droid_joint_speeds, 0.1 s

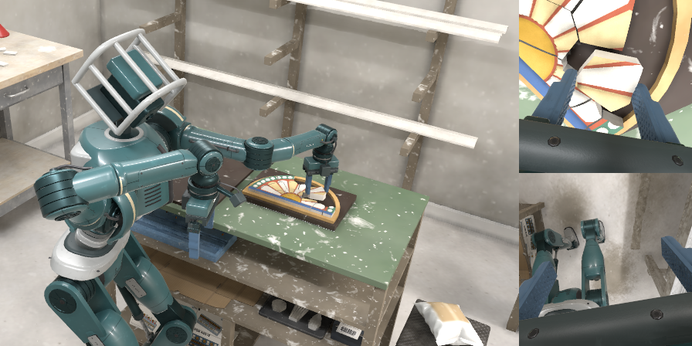R joints -9 128 37 118 -45 91 -135, 321 -264 1137, 0 0 -100, 0 -100 0, 110. L joints 89 -9 94 67 89 86 62, 536 443 895, 0 0 -100, 87 49 0, 58. Torso joints 355. Base. Camera 606 -1356 1965, -13 86 -50, 98 20 8

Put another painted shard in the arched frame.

[-0.01, 0.01, 0.00, -0.01, 0.00, 0.00, 0.00, 0.00, -0.05, -0.08, 0.03, 0.17, 0.04, -0.05, -0.10, 0.56, 0.000, 0.000, 0.000, 0.00]
